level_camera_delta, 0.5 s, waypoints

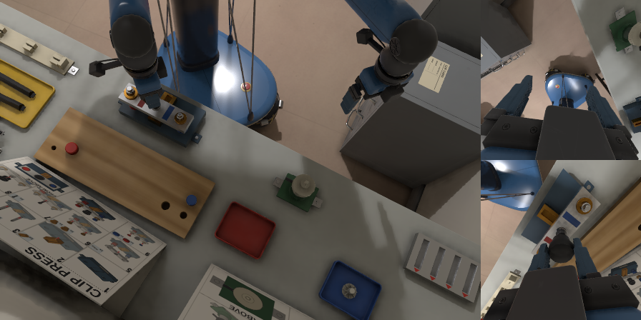R -151 860 434, 0 100 0, 36 0 -93, 42. L 338 808 409, 0 100 0, -93 0 -36, 94. Base. Camera 1011, 6 95 31, 100 -7 0

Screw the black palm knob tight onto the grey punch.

R505507500500497500490 L500500500 B500500500
